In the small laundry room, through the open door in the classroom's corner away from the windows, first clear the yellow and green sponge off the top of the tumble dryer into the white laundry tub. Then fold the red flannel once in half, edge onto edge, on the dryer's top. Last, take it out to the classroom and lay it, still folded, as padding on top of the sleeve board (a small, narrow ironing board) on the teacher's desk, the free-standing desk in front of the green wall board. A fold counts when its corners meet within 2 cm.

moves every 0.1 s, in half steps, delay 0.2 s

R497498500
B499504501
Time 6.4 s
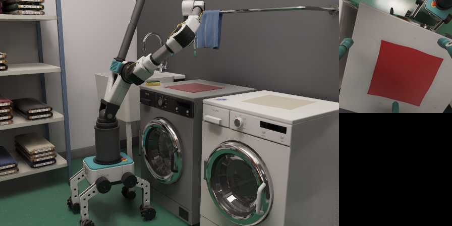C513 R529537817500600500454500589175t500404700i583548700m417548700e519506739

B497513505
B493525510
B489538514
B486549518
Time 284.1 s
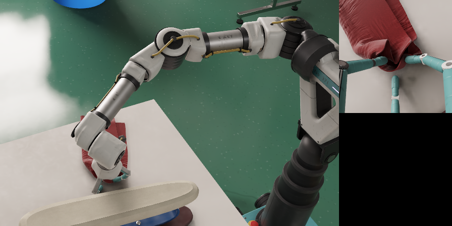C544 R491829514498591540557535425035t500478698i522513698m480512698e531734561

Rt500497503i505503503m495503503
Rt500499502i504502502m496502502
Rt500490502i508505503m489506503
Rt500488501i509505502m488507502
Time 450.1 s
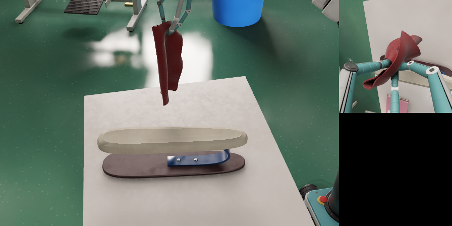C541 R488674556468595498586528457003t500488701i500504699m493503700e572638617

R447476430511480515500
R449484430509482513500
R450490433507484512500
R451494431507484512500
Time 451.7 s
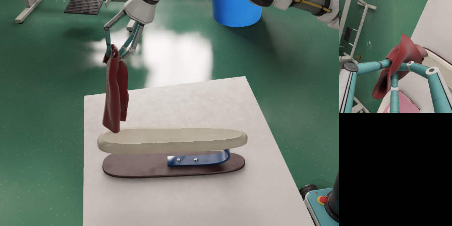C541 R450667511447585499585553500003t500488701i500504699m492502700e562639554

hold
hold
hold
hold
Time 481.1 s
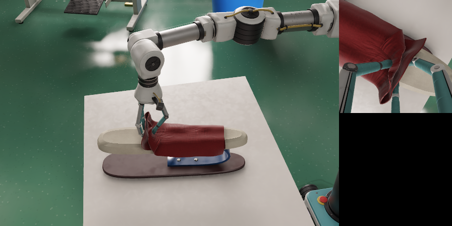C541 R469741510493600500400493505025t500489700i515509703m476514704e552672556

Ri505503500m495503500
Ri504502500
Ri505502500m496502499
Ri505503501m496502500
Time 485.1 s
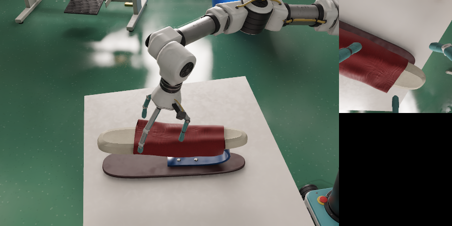C541 R478724489473596510404473500152t500417700i571541700m429541700e555660551

R605532441526496502500e526496434
R605554449527496500500m499501500
R602566452527496500500
R599568454525494500500
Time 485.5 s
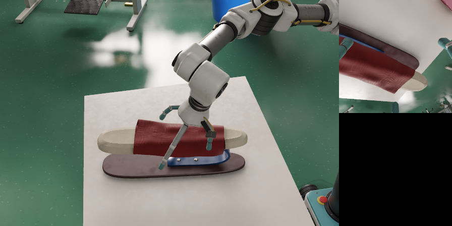C541 R495725478470592524405471493175t500403700i584549700m416548699e559655541

R597566455525494500500
R587558461523496499500
R569546469518496500500
R548530479513498499500
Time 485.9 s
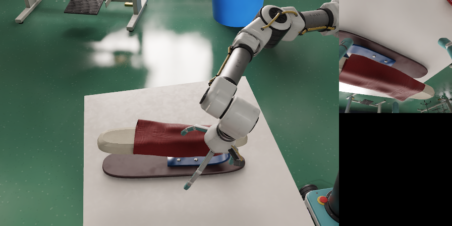C541 R512737471469588536405473486175t500403700i584549700m416548699e563659530

R527514490
hold
hold
hold
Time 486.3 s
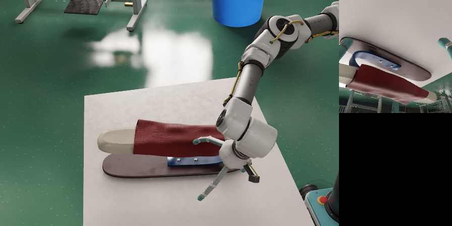C541 R519742468469585542405474482175t500403700i584549700m416548699e567663522

hold
hold
hold
R500498502
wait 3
R509486504492498508500t500502500i498499500m502499500
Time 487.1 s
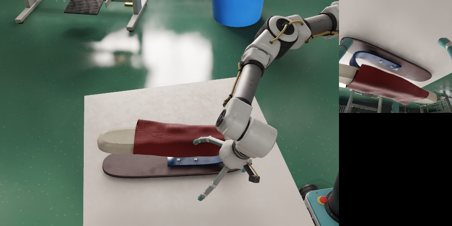C541 R519742468469585542405474483175t500403700i584549700m416548699e567663522

R516474510482498514500t500508500i493496500m507496500
R524458518472496522500t500511500i490494500m510494500
R529452523467496525500t500511500i491495500m510494500
R533448524464496529500t500511500i491495500m510494500
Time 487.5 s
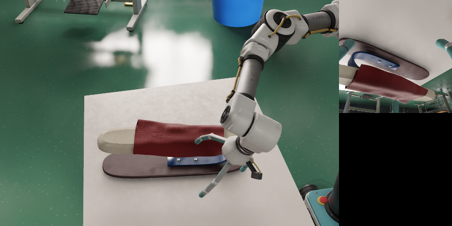C541 R520740468464586537407468483167t500410700i578545700m422545700e565660526

R535448527464496529500t500511500i491495500m510494500
R537450534465496527500t500510500i491495500m510494500
R539452542465496525500t500511500i491495500m510494500
R539458552470496522500t500511500i491495500m510494500
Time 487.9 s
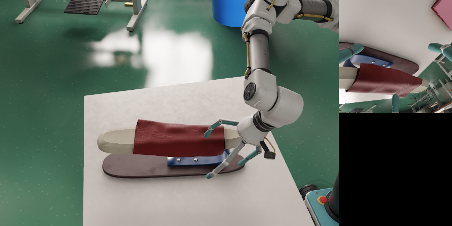C541 R524731471449584518414450489136t500426700i565538700m436537700e561647542

R538464558475496517500t500510500i491495500m510494500
R536474564485498513500t500511500i491495500m510494500
R534482566490498508500t500511500i491494500m510494500
R529488569t500511500i491494500m510494500
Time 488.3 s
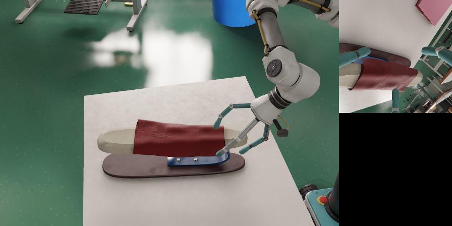C541 R530724479438578502422438497107t500440700i554531700m450529700e561638559

R527494568t500511500i490494500m510494500
R525498570t500512500i490494500m511494500
R525502570t500512500i490494500m511494500
R525502570t500511500i489494500m505498500e508490562
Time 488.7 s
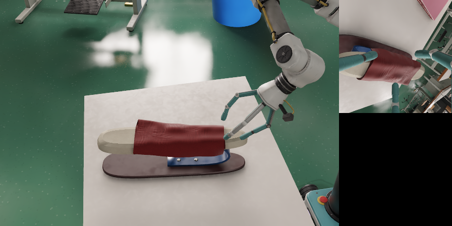C541 R534722491436576499424436498077t500455700i541524700m463521700e562634571

R525504570t500506500i495497500m504498500
R521508569t500503500i495497500
R517514568t500505499i495497499m506497499
R512518560t500501500i497499500m501499500
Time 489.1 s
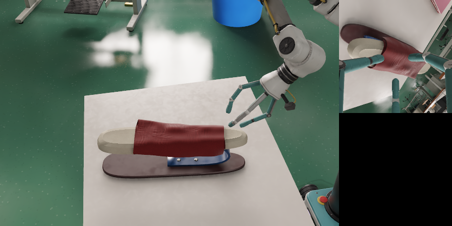C541 R538723503436577499424436498055t500468700i531517700m471517700e563632581

R508518551t500499500i499500500
R507512530
R505506514
hold
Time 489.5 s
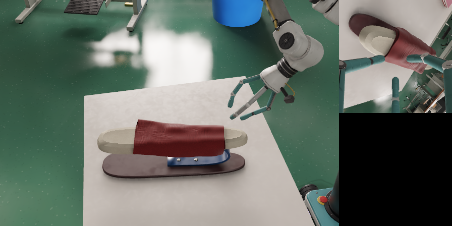C541 R540726514436577499423436498049t500469700i527516700m473515700e564633591

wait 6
R503498497
hold
hold
hold
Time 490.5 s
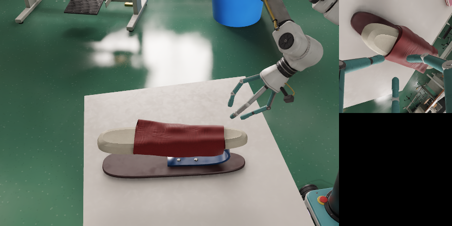C541 R540727515436577499423436498050t500469700i527516700m473515700e564634592

Rt500506500i508504500m492505500
Rt500504501i510506501m490506501
Rt500504501i510506501m490506501
Rt500505501i509505500m491505500
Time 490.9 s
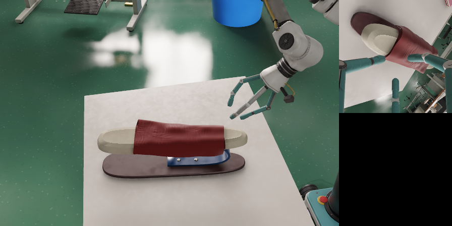C541 R540727514436577499423436498054t500472700i532518700m468518700e564634592

Rt500506500i508504499m492505499
Rt500507500i507504499m492504499
Rt500507499i506504499m494503499
Rt500507500m496502500
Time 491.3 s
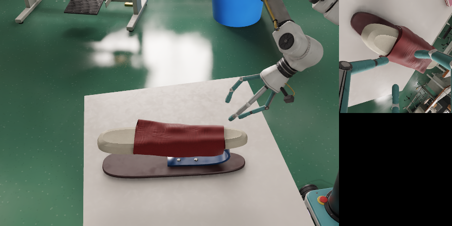C541 R540727514436577499423436498068t500479701i543525700m456525700e564634592

Rt500507499
Rt500507499
Rt500504499
hold
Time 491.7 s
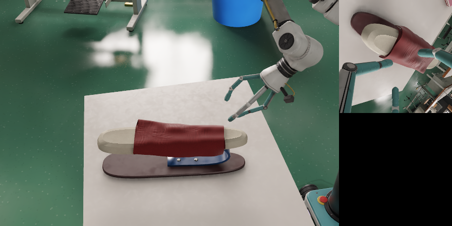C541 R540727514436577499423436498069t500488700i548528699m451528700e564634592

hold
R498510500500500502500
R496524501
R494536501
R491540502499500504500
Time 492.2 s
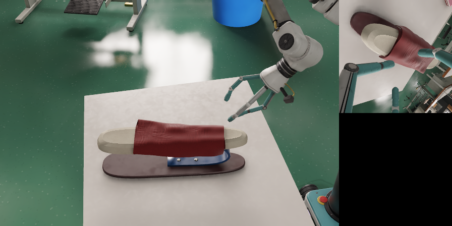C541 R540728515436576499424436499068t500491699i548528699m451528700e564634592

R491540502
R493540503501500504500
R493538503e489520487
R494534501501500502500e490516489
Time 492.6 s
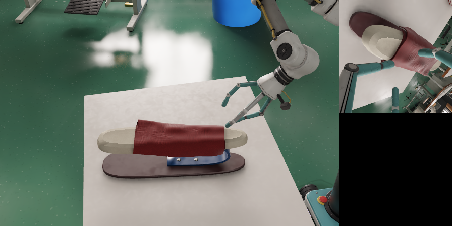C541 R538735515434575499425434499068t500491699i548528699m451528700e561638590

R496522499
R498512500500500502500
R500502498
hold
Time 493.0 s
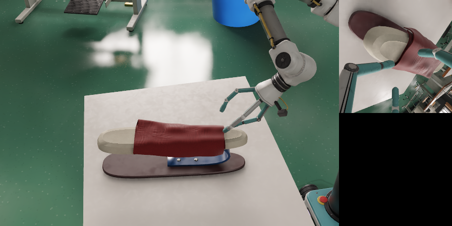C541 R537740516433575500425433499068t500491699i548528699m451528700e560640588

hold
R499500494
R495504488
R491506486
R491508486
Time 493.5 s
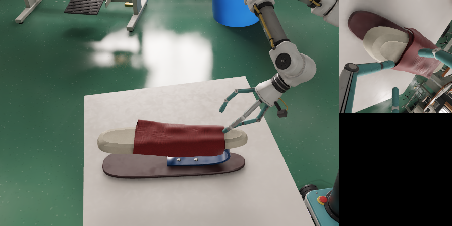C541 R536740516433574499426433499068t500491699i548528699m451528700e559641588

R489506487
R486504489
R483500492
R484498496
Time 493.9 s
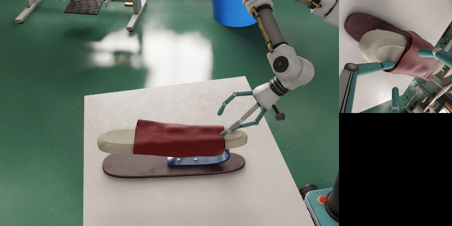C541 R534742513433574499426433499068t500491699i548528699m451528700e559642586

R488498499
hold
hold
hold
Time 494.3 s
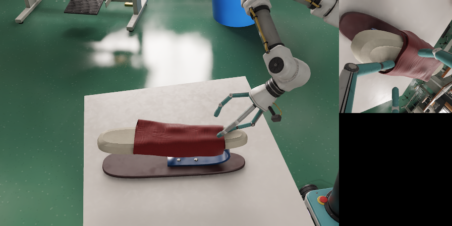C541 R531742513433574499426433499068t500491699i548528699m451528700e558643586

R500494498
R499492498
R497488497
R497488497
hold
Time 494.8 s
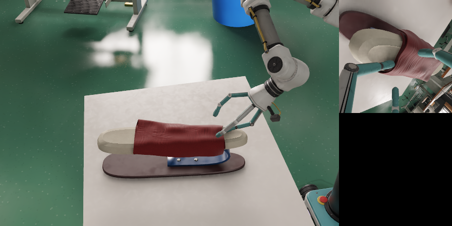C541 R531742513433574499426433499068t500491699i548528699m451528700e558643587

hold
hold
R502496499
R504494499
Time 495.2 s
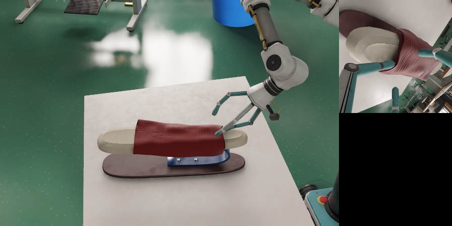C541 R530741513433574499426433499068t500491699i548528699m451528700e559642587

hold
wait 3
R499494498
R494494499
R488494497
